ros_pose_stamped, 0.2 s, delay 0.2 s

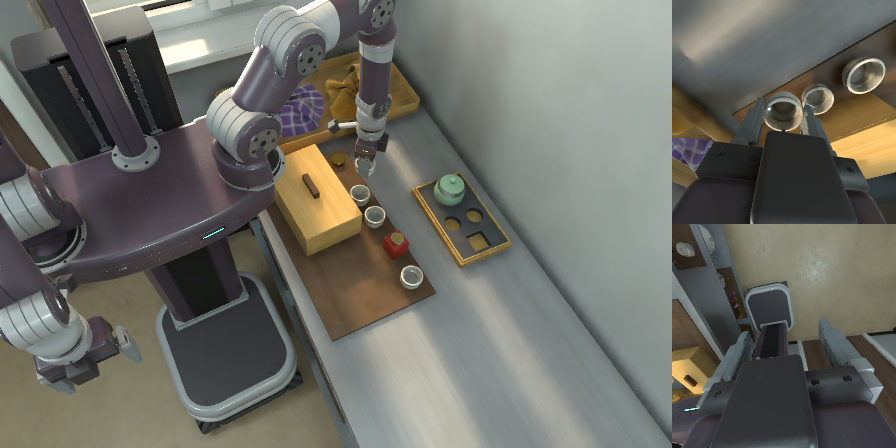R 303 -170 312, 0 0 -100, 0 -100 0, 94. L -15 508 91, 0 0 -100, 73 -68 0, 52. Base. Camera 663 34 1107, -46 27 -85, 46 88 3
right_pose: {position: {x: 0.3035, y: -0.1703, z: 0.3118}, orientation: {x: 1.000, y: 0.000, z: 0.000, w: 0.001}}
right_gripper: {position: 0.0940}
left_pose: {position: {x: -0.0145, y: 0.5082, z: 0.0914}, orientation: {x: -0.918, y: -0.397, z: 0.001, w: 0.000}}
left_gripper: {position: 0.0517}
base: {forward: 0.0000, left: 0.0000, turn_left: 0.000}

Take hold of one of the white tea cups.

right_pose: {position: {x: 0.3044, y: -0.1703, z: 0.3116}, orientation: {x: 1.000, y: 0.000, z: -0.001, w: 0.000}}
left_pose: {position: {x: 0.0557, y: 0.5718, z: 0.1186}, orientation: {x: -0.900, y: -0.435, z: -0.002, w: 0.000}}
left_gripper: {position: 0.0409}
base: {forward: 0.0000, left: 0.0001, turn_left: 0.000}
